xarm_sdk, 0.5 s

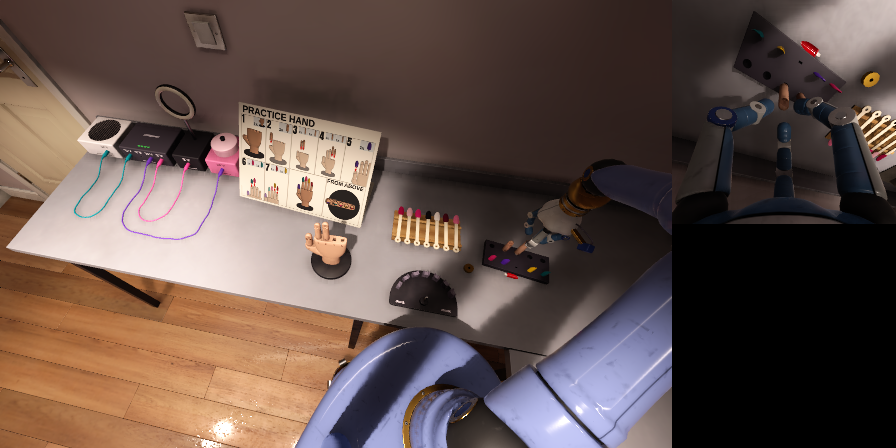R 612 -53 110, 0 0 -100, -27 96 0, 27, tips 0 -22 147, 19 11 147, -18 11 147. Base. Head 33 59. Camera -3 188 825, 43 28 -86, 54 -84 0
arm.set_servo_cartesian([611.8, -52.9, 109.6, -180.0, 0.0, -164.2])
arm.set_gripper_position(160)
arm.move_thumb(0.0, -21.7, 146.9)
arm.move_index(18.5, 10.7, 147.0)
arm.move_middle(-18.2, 10.8, 146.8)
base.move(0.0, 0.0, 0.0)
head.move(33.0, 59.1)

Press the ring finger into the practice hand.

arm.set_servo_cartesian([609.9, -51.8, 74.8, -179.9, 0.1, -162.5])
arm.set_gripper_position(163)
arm.move_thumb(0.0, -21.9, 147.0)
arm.move_index(18.8, 10.8, 147.2)
arm.move_middle(-18.5, 10.9, 146.9)
base.move(0.0, -0.1, 0.0)
